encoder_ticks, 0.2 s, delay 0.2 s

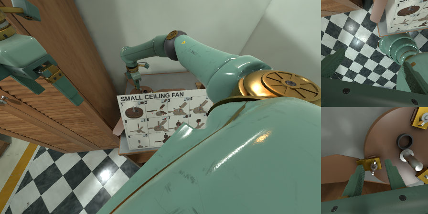R joints 91 30 -118 48 130 -76 143, 599 -330 891, 0 0 -100, -96 28 0, 40. L joints 120 12 -89 92 153 -117 58, 404 -4 1208, 0 0 -100, -89 -46 0, 110. Torso joints 370. Base. Head -46 54. Camera 106 -52 1396, 40 -42 -81, -72 -70 0
3083,2387,701,2599,3528,1180,3676,40,3413,2180,1038,3098,3792,721,2710,110,370,0,0,2048,1526,2668

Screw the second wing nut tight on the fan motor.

3053,2397,787,2595,3473,1136,3112,40,3414,2180,1038,3098,3793,720,2710,110,370,0,0,2048,1527,2667
